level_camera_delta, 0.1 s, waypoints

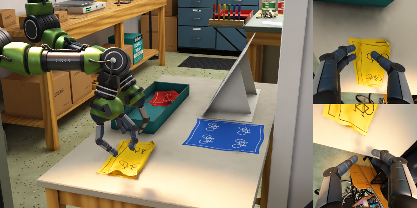R -99 510 1081, 34 93 -14, 92 -30 26, 31, tips 0 -25 145, 12 24 147, -12 23 147. L -87 565 1340, -1 100 0, 94 0 -35, 34, tips 0 22 146, 12 -30 147, -12 -27 146. Base. Camera 621, 0 34 94, 100 1 0

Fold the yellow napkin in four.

R500501500500499500501t500501500i500500500m500500500 L499500501500500499497t500496499i500502499m500501500 B500500500
